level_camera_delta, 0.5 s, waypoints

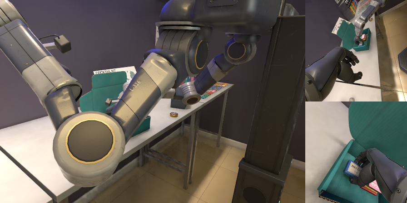R -187 431 896, -1 100 1, -75 -1 66, 43, tips 14 16 124, 20 73 125, 4 74 125, -13 74 121, -28 70 109. L -246 177 512, 1 100 9, -16 9 -98, 29, tips 15 -25 124, 21 -69 126, 4 -69 125, -12 -70 121, -27 -72 109. Base. Camera 1368, 1 31 95, 100 -4 0

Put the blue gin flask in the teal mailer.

R501531500500500500486t500518497i500490498m500495499r500497500l500500500 L500500500500500500501t500500500i500500500m500500500l500499500 B500500500
